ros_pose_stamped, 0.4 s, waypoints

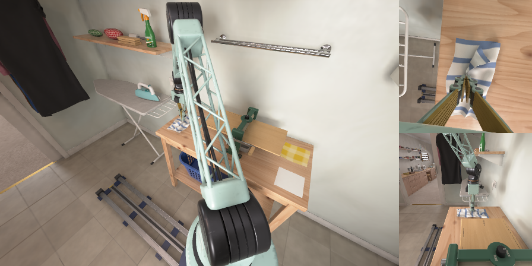R 692 -604 37, 0 0 -100, -100 0 0, 1. Camera 27 140 749, 41 -62 -67, -83 -56 0
pose: {position: {x: 0.6923, y: -0.6040, z: 0.0368}, orientation: {x: -0.707, y: 0.707, z: 0.001, w: 0.001}}
gripper: {position: 0.0012}

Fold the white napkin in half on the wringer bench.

pose: {position: {x: 0.6923, y: -0.6041, z: 0.0366}, orientation: {x: -0.707, y: 0.707, z: 0.000, w: 0.001}}
gripper: {position: 0.0000}
